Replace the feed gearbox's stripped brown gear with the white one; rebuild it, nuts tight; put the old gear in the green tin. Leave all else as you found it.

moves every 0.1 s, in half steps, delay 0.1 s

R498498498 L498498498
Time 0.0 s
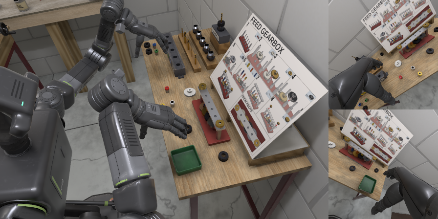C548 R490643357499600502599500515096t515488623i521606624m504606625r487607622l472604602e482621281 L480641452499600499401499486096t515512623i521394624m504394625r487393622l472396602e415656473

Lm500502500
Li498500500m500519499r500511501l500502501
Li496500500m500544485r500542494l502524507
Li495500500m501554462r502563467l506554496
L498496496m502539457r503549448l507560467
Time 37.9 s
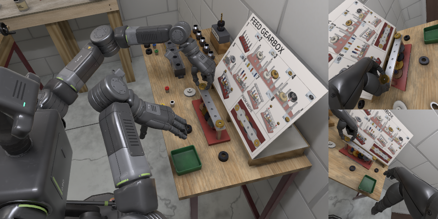C548 R490643357499600502599501515096t515488623i521606624m504606625r487607622l472604602e482621281 L527667428498600499419499558014t515475624i516433626m506457574r490460566l479461559e433629462

L500496500500434500500t501490498i501511497m500500497r500500497l500500498e482466501
L500496498500426498500t501494499i501508498e489460493
L498498498500422498500i501506499m500500497r500500497l501500497
L498498498500420500500t501496499m500500497r500500497
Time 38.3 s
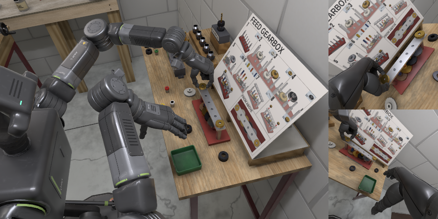C548 R490643357499600502599500515096t515488623i521606624m504606625r487607622l472604602e482621281 L528667428499600499401499516013t515474624i516435625m507457572r490460563l479461558e430622462

L500498498500420502500t501495499i500507498m500500497l500500498
L498498496500420500500m500500497r500500497l500500498
L498498496500418500500t501496499i500505499m500500497l500499498e536466451
L498498498500418500500t502494499i501507499m500500497r499499498e542468443
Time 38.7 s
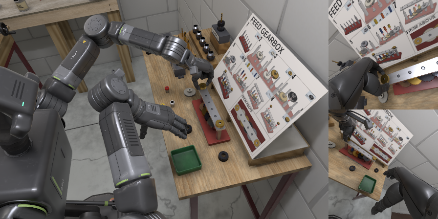C548 R490643357499600502599500515096t515488623i521606624m504606625r487607622l472604602e482621281 L529667429500600498409499459013t514474624i515435625m507457568r491460560l479461555e433616457

L498498498502420502500t501493499i501509498r499499498l500499498e547478438
L498498498502420502500t501491498i501510497m500499498e551488436
L498500496500420500500t501490498i501511497m500499498r500499498e551494436
L496500496500424500500t502488497i502512496l500499499e549504436
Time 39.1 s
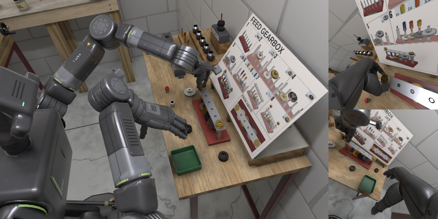C548 R490643357499600502599500515096t515488623i521606624m504606625r487607622l472604602e482621281 L529667431500600499455499411013t515474624i515435625m507456564r490459558l479460552e443610445

L496498496500430500500i502513496m500499499r500499499e545510440
L498498496500440502500r500499499l500499499
L498498496500452500500
L498500496500468500500t501489497r500499499
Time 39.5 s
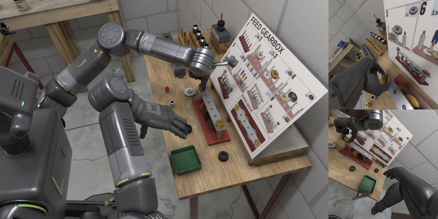C548 R490643357499600502599500515096t515488623i521606624m504606625r487607622l472604602e482621281 L529667432501600499502499400013t515473624i515435625m507455563r490458556l478459551e452611433

L500498496500482500500
L500498496500492500500
hold
L498498496
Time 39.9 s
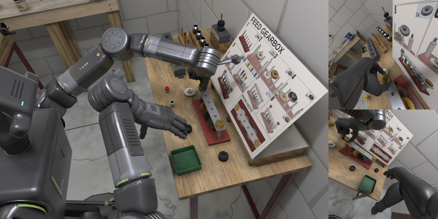C548 R490643357499600502599500515096t515488623i521606624m504606625r487607622l472604602e482621281 L529667432501600500514499401013t514473624i515435625m507455563r490457556l478459551e455614429

hold
Lt501492498i501510497
Lt500497499i500503499
L498498496500504500500t500501500i500499500
L498498496500510500500t500501500
L498498496498518500500t500502500i500499500
L498498498498534500500t500503500i500499500
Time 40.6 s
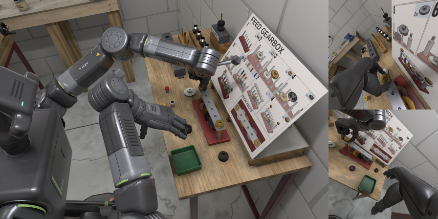C548 R490643357499600502599500515096t515488623i521606624m504606625r487607622l472604602e482621281 L529667432501600500513500401015t514473624i515432625m507455563r490457556l478459551e455613430

L498498498500550500500t500503500i500498500e473484534
L498498498500568500500
L498496498500584500500i501499500
L498496500500590498500r500500501e446502573
